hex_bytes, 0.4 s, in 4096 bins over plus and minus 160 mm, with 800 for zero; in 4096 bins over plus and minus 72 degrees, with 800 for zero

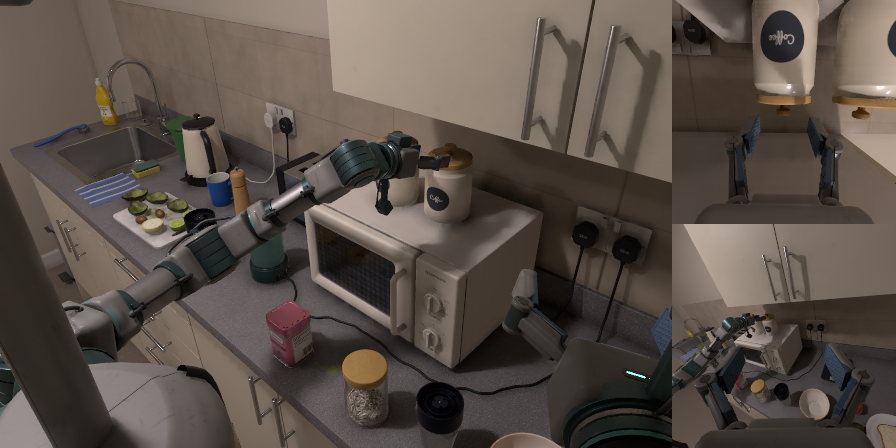R 186 285 318, 26 7 96, 94 20 -27, 96. L 157 452 954, 68 28 67, -70 -2 72, 61. Base. Camera 1786, -3 53 85, 100 6 0

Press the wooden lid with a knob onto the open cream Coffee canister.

8007FA7FE80080080000090B8013F08028077FC456800800800
